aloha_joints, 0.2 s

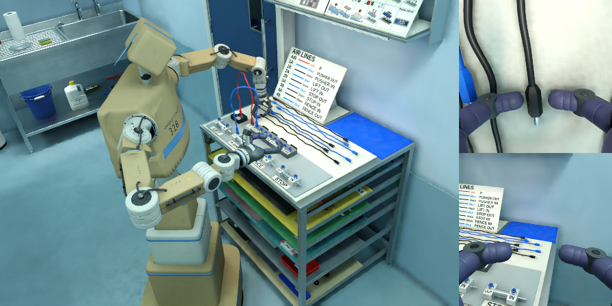R joints 61 74 -63 122 -8 3 172, 480 -200 376, 64 76 -9, 77 -64 1, 40, tips 0 -29 130, 0 28 130. L joints 84 50 -120 49 -60 19 132, 407 552 11, 0 0 -100, -80 -60 0, 21, tips 0 19 130, 0 -18 131. Torso joints 583. Base. Camera 511 -1359 1157, -13 80 -58, 99 8 -10
[1.465, 0.867, -2.087, 0.848, -1.047, 0.327, 2.302, 0.17, 0.000, 0.019, 0.130, 0.000, -0.018, 0.131, 1.070, 1.295, -1.102, 2.126, -0.143, 0.061, 3.002, 0.32, 0.000, -0.029, 0.130, 0.000, 0.028, 0.130, 0.583, 0.000, 0.000, 0.000]

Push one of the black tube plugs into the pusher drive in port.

[1.465, 0.866, -2.088, 0.846, -1.047, 0.328, 2.301, 0.15, 0.000, 0.017, 0.130, 0.000, -0.016, 0.131, 1.070, 1.296, -1.102, 2.126, -0.143, 0.061, 3.002, 0.32, 0.000, -0.029, 0.130, 0.000, 0.028, 0.130, 0.583, 0.000, 0.000, 0.000]
